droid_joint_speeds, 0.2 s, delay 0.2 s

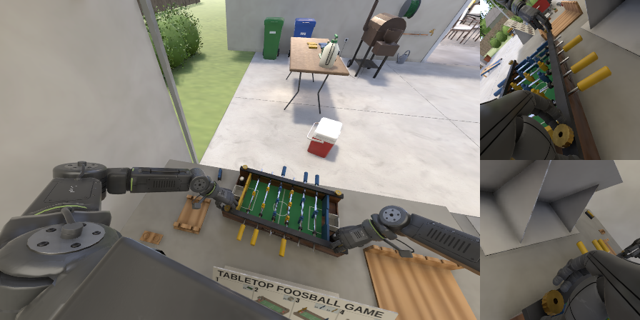R joints 73 54 -115 85 127 -57 -114, 398 -259 105, 1 1 -100, -53 85 1, 39, tips 12 13 104, 20 64 106, 5 64 105, -8 34 51, -18 33 48. L joints 42 62 -81 107 80 -35 -38, 385 194 101, -1 3 -100, -30 95 3, 38, tips 12 -14 105, 20 -64 105, 6 -65 106, -8 -33 52, -18 -33 48. Torso joints 859. Base. Camera 127 29 747, 62 24 -75, 36 -93 0

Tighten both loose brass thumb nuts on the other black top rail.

[0.15, -0.37, -0.23, -0.11, -0.31, -0.47, -0.77, 0.53, 0.000, 0.000, 0.000, 0.000, 0.000, 0.000, 0.000, 0.000, 0.000, 0.000, 0.000, 0.006, -0.002, -0.001, 0.006, -0.97, -0.53, 0.90, 0.37, -1.75, -1.32, 2.25, 0.53, 0.000, 0.000, 0.000, 0.000, 0.000, 0.000, 0.000, 0.000, 0.000, 0.000, 0.000, 0.005, 0.000, 0.000, 0.000, -0.003, 0.000, 0.000, 0.00]
